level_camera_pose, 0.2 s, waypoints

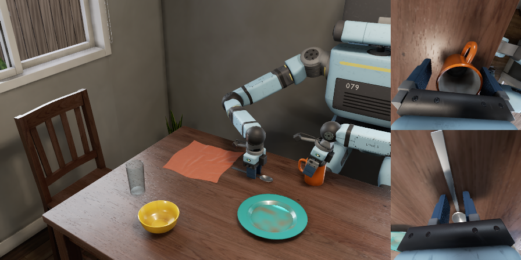R 210 926 1357, 0 100 0, 60 0 80, 30. L 429 866 1304, -25 95 16, 54 0 84, 94. Camera 939, -1 47 88, 100 3 0
R552732589500600500560500580030 L607716576475595516554500584094

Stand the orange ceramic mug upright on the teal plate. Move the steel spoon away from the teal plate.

R552731589500600500560500580030 L607719576
